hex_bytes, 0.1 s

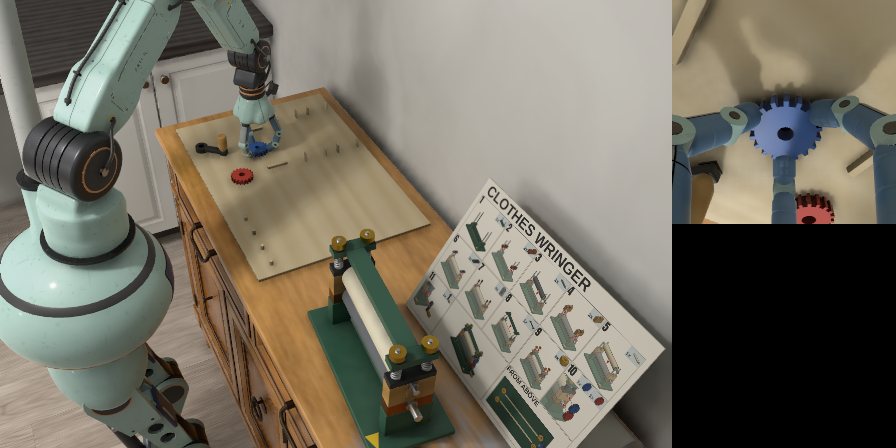R -185 1040 1436, 0 100 0, 55 0 -84, 38, tips 0 -26 145, 25 14 145, -23 13 145. Base. Camera 1061, 0 67 74, 100 -1 0

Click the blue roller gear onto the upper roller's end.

7F981579A80F80C7FFD5C800800800800800800800800800800800800
